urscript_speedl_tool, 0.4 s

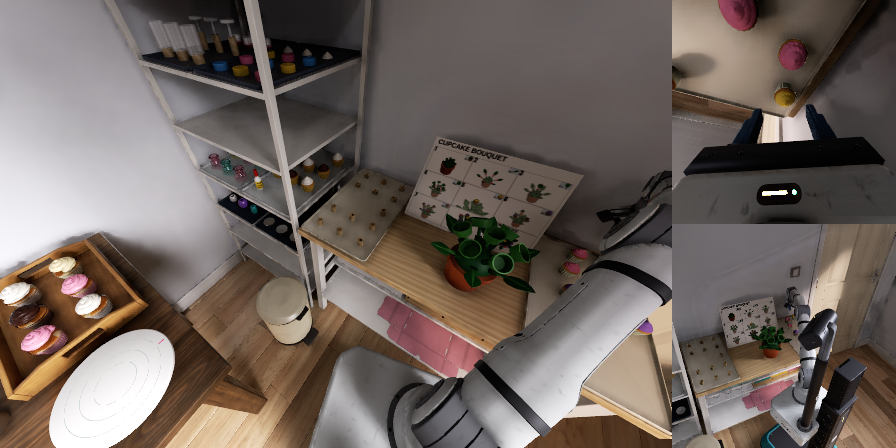R 845 534 401, 33 94 -3, 10 0 99, 62. Base. Camera 641, 0 74 68, 100 0 0

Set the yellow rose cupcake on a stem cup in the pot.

speedl(in_tool([-0.004, 0.001, 0.068, -0.01, -0.01, -0.04]), a=5)
rq_move(111)
set_base([0.000, 0.000, 0.000])
